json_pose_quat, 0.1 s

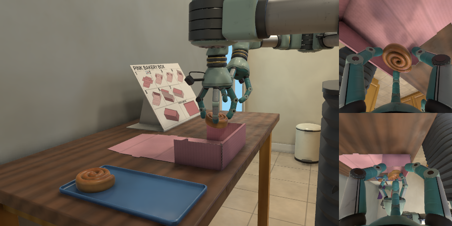R 499 -209 941, 0 54 -84, -87 41 27, 49, tips 0 -32 147, 28 16 147, -28 16 147. L 500 -52 901, 0 0 -100, 98 -22 0, 72, tips 0 49 147, 37 -19 146, -36 -19 146. Base. Camera 224 719 1067, 49 -85 -18, -87 -49 -4
{"right": {"position": [0.499, -0.209, 0.941], "rotation": [0.142, -0.487, 0.826, 0.244], "gripper": 0.049, "thumb": [0.000, -0.032, 0.147], "index": [0.028, 0.016, 0.147], "middle": [-0.028, 0.016, 0.147]}, "left": {"position": [0.500, -0.052, 0.901], "rotation": [0.002, -0.781, -0.624, 0.000], "gripper": 0.072, "thumb": [0.000, 0.049, 0.147], "index": [0.037, -0.019, 0.146], "middle": [-0.036, -0.019, 0.146]}, "base": [0.000, 0.000, 0.000]}

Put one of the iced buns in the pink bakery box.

{"right": {"thumb": [0.000, -0.033, 0.147]}, "left": {"position": [0.500, -0.051, 0.885], "gripper": 0.057, "thumb": [0.000, 0.040, 0.146], "index": [0.031, -0.012, 0.145], "middle": [-0.029, -0.012, 0.144]}}
